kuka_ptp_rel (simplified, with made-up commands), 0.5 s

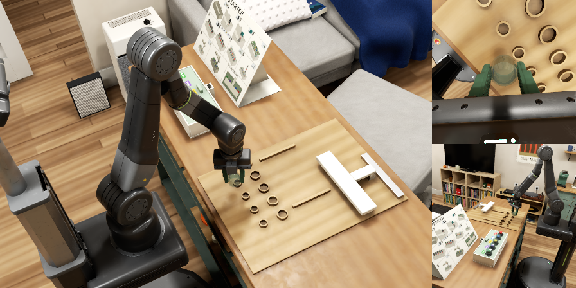R joints -15 32 116 -1 32 -44, 403 25 102, 0 -1 -100, 87 -49 1, 39. Torso joints 506. Base. Camera 7 -916 1432, 23 62 -75, 90 -43 -8

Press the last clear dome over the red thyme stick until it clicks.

PTP_REL {A1 -16.13, A2 0.58, A3 -6.04, A4 0.48, A5 5.35, A6 14.64}
GRIP(1.0)
